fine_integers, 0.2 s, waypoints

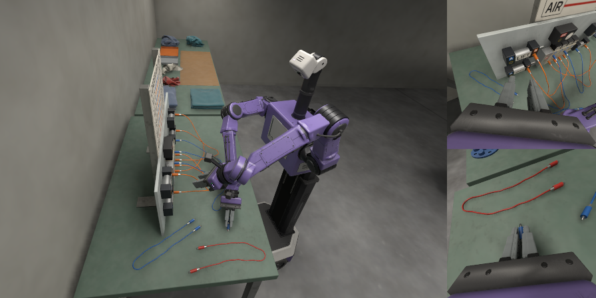R 477 254 18, 30 69 -67, 92 -39 0, 10. L 608 212 302, 51 -54 -67, -73 -69 0, 28. Base. Camera 771 780 954, -31 -71 -64, -94 33 8
47669,25404,1843,-21024,-13850,-9426,1049,60787,21202,30220,23968,-10298,10680,2818,0,0,0

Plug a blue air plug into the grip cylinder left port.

47586,25314,3276,-21076,-13812,-9433,48,60817,21231,30202,23968,-10294,10676,2817,25,0,-3
